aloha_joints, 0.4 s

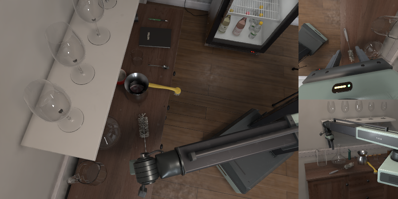R joints 20 323 -9 -92 -81, 824 -318 301, -8 -14 -99, 88 -47 0, 55. Torso joints 853. Camera 864 -255 1222, -21 -29 -93, -83 56 1
[0.342, 0.323, -0.158, -1.598, -1.421, 0.50, 0.853]

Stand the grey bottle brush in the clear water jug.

[0.339, 0.324, -0.169, -1.601, -1.418, 0.50, 0.806]
